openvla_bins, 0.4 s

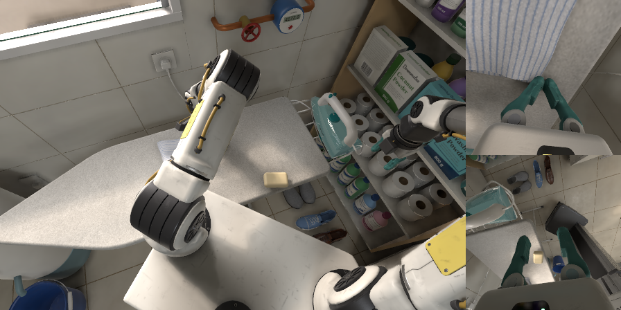R 412 4 680, 0 47 88, 34 83 -44, 44. L -109 -93 944, 0 47 88, -35 -83 44, 0. Camera 1682, 0 -47 -88

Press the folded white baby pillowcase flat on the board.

128 128 128 128 128 128 154 131 126 122 128 128 128 0
